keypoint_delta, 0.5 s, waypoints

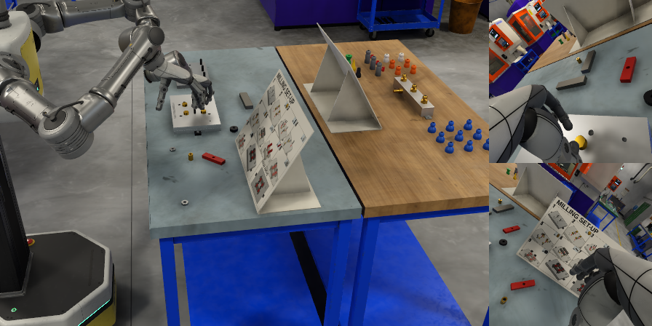R -187 775 1524, 0 100 0, 99 0 17, 104, tips 9 -10 133, 25 112 135, 7 113 135, -11 113 131. L -150 978 1911, 4 100 4, -65 6 -76, 9, tips 17 -33 122, 19 -69 124, 7 -48 70, -11 -45 62. Base. Camera 1035, 0 54 84, 100 0 0

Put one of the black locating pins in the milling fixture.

R500500500 L493297505495500496503499506t499505500i499495500m500501510r500501508
